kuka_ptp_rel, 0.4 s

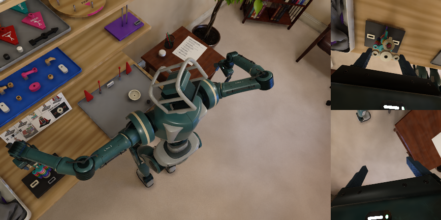R joints 44 137 -68 126 111 -62 90, 169 -517 226, 0 0 -100, 99 -17 0, 110. L joints 52 109 -63 68 -75 86 -23, 212 730 242, 1 -1 -100, 27 -96 1, 74. Torso joints 372. Base. Camera -331 508 1553, 31 -36 -88, -54 -83 15

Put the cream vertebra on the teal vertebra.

R: PTP_REL {A1 -0.03, A2 0.00, A3 0.08, A4 0.04, A5 -0.01, A6 -0.02, A7 0.08}
L: PTP_REL {A1 -0.58, A2 -1.71, A3 0.62, A4 -4.48, A5 -0.47, A6 0.66, A7 -2.90}
L: GRIP(65.0)
